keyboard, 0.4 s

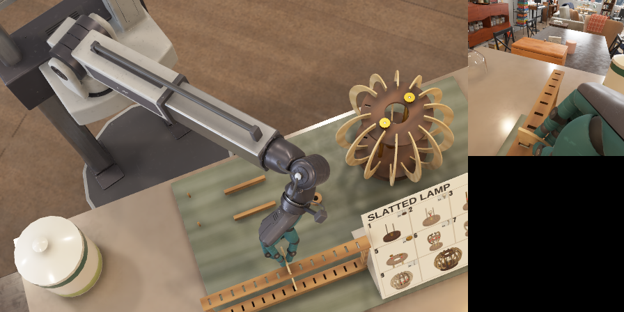R -93 1537 387, 16 86 -48, -95 0 -33, 0, tips 15 41 121, 23 56 121, 6 55 122, -8 28 65, -17 30 57. Base. Camera 2714, -13 91 38, 99 14 0

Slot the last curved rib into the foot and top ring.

> d1 r19
